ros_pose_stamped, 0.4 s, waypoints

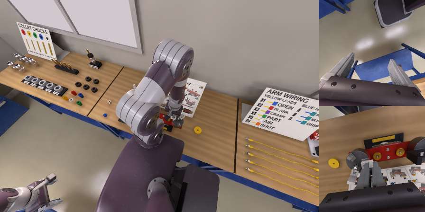R -1 -391 171, 1 0 -100, 100 0 1, 10. L 397 195 182, 0 0 -100, -84 54 0, 89. Base. Head -69 61. Camera -36 -63 866, 17 -46 -87, -93 -36 0
right_pose: {position: {x: -0.0009, y: -0.3909, z: 0.1706}, orientation: {x: 0.705, y: 0.709, z: 0.003, w: 0.001}}
right_gripper: {position: 0.0097}
left_pose: {position: {x: 0.3971, y: 0.1952, z: 0.1822}, orientation: {x: -0.481, y: 0.877, z: 0.000, w: 0.001}}
left_gripper: {position: 0.0893}
base: {forward: 0.0000, left: 0.0000, turn_left: 0.000}
head: {pan: -1.207, tilt: 1.058}

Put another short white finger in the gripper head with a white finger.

right_pose: {position: {x: -0.0008, y: -0.3902, z: 0.1636}, orientation: {x: 0.707, y: 0.708, z: 0.002, w: 0.001}}
right_gripper: {position: 0.0000}
left_pose: {position: {x: 0.3970, y: 0.1951, z: 0.1822}, orientation: {x: -0.481, y: 0.877, z: 0.000, w: 0.001}}
base: {forward: -0.0002, left: 0.0000, turn_left: 0.000}
